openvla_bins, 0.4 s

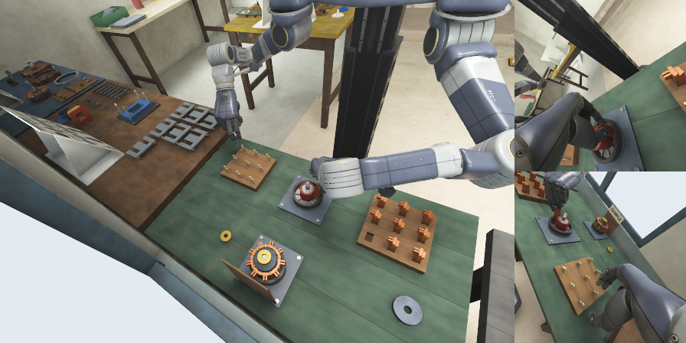R -68 -145 799, 17 62 77, -4 78 -62, 52, tips 15 14 124, 24 81 126, 6 80 125, -10 40 66, -21 39 59. L 189 43 656, -6 56 82, -26 79 -56, 0, tips 15 -37 124, 16 -57 125, 7 -45 63, -10 -43 56, -22 -42 51. Base. Camera 1441, -17 -62 -77

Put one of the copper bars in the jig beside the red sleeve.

128 128 128 128 128 128 137 128 128 128 128 128 128 128 128 128 128 128 128 128 128 128 129 129 129 131 120 123 0 128 128 128 128 128 128 128 128 128 128 128 128 128 128 128 128 128 128
